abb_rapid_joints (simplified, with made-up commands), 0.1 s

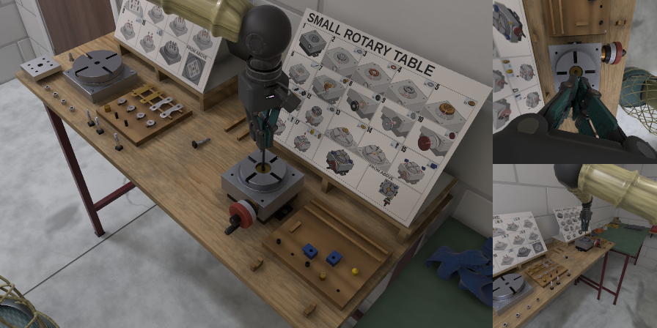R joints 112 -18 -70 97 -110 76 41, 716 -528 1041, 0 1 -100, -91 41 0, 4. Torso joints 654. Base. Camera 181 -946 1650, 53 45 -71, 65 -76 0
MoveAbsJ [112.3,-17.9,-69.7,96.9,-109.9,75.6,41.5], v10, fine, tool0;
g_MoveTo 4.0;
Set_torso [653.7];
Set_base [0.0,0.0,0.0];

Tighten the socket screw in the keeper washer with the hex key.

MoveAbsJ [111.7,-18.2,-70.3,96.7,-109.8,76.0,47.1], v30, fine, tool0;
g_MoveTo 0.0;
